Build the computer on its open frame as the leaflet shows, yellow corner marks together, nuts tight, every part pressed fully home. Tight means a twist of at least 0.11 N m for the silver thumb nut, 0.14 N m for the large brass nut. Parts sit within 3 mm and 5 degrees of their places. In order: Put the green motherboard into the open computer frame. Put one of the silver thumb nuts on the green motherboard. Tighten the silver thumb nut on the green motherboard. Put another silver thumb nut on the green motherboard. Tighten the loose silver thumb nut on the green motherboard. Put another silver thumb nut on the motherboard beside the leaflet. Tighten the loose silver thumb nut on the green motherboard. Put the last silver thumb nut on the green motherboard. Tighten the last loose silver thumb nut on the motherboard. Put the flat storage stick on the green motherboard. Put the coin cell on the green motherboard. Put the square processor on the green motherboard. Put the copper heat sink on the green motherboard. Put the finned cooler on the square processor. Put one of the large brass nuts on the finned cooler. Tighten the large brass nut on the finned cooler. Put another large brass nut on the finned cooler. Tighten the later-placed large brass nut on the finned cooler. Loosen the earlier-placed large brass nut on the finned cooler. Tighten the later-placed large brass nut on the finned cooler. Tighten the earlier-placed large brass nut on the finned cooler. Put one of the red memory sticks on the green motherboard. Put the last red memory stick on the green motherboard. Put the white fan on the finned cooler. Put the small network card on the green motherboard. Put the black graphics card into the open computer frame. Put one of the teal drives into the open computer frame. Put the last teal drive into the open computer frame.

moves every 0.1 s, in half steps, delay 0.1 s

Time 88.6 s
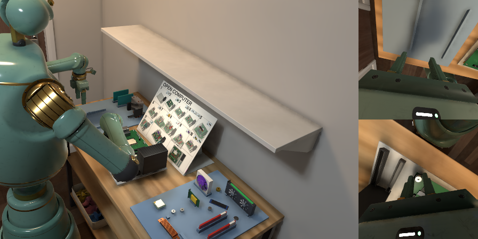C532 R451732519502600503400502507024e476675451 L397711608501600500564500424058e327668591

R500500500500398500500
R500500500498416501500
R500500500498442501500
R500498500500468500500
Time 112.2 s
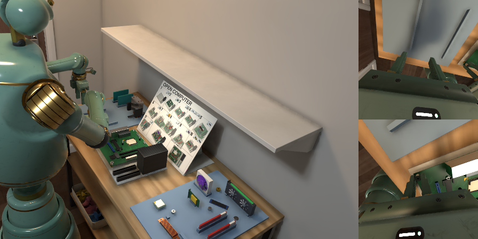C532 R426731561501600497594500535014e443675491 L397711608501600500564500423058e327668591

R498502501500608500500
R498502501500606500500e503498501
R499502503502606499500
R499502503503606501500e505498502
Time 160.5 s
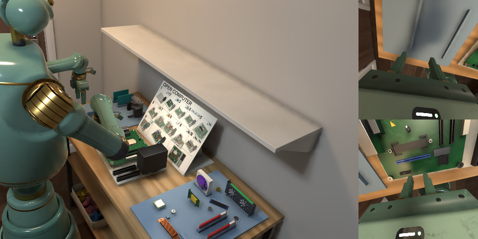C532 R437724541497600498561500421026e464675475 L397711608501600500564500423058e327668591

R516500476500468500500
R516502476500468500500
R516502474500468500500
R514502475500468500500
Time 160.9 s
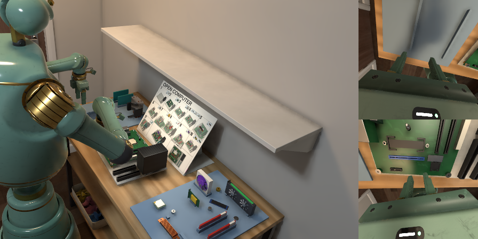C532 R441724536498600497580500440026e469675470 L397711608501600500564500424058e327668591

R516502474498468501500
R516500474498466501500
R514500475500466500500
R514500475500468500500
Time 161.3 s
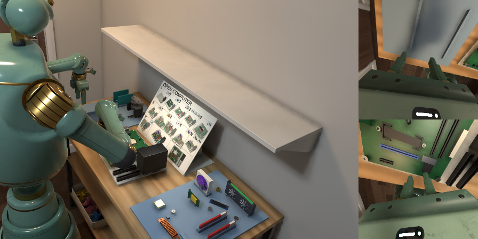C532 R445725530498600496592500462026e472674465 L397711608501600500564500424058e327668591

R514500475500468500500
R514502475500468500500
R514504475500468500500
R514502475498468501500
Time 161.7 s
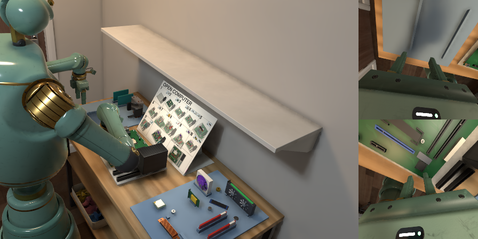C532 R448725525499600497599500486026e475674459 L397711608501600500564500423058e327668591

R514500475498466501500
R514500475500466500500
R513504478500470500500
R509510486500482500500
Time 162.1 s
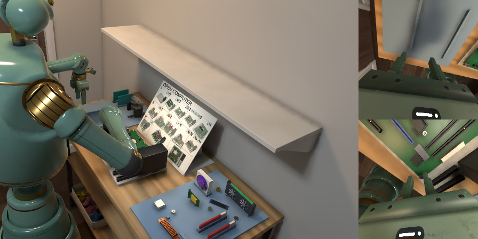C532 R451725520500600496599501512026e478673454 L397711608501600500564500424058e327668591

R503514497e491510493
R501510502
hold
hold
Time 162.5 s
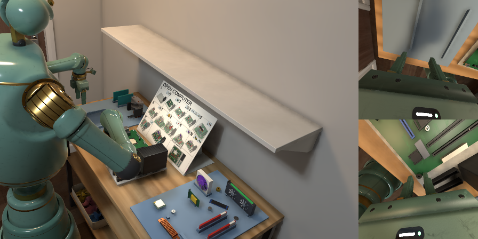C532 R453728519500600496598501520026e477674451 L397711608501600500564500424058e327668591

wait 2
R499502498
R501504497
R501508497
R501512497
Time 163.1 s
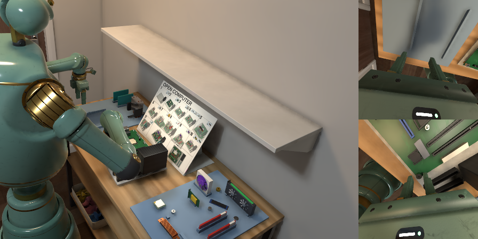C532 R453729519500600496598501520026e477674451 L397711608501600500564500424058e327668591

R501512497
R501510497
R502508499
R500506500
